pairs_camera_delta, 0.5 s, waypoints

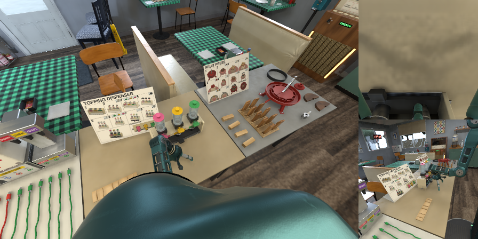R -34 242 841, -2 55 84, -100 -7 2, 148, tips 0 -109 135, 94 54 138, -93 54 138. Base. Head -25 55. Camera 848, 0 -57 -82

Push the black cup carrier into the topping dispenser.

position x=+46 y=-15 z=+5 rotation rx=+0.5 ry=+0.1 rz=+0.0 thumb thumb_x=+0 thumb_y=+0 thumb_z=+0 index index_x=+0 index_y=+1 index_z=+0 middle middle_x=-1 middle_y=+1 middle_z=-1 | base forward=+0 left=+0 turn_left=+0.0
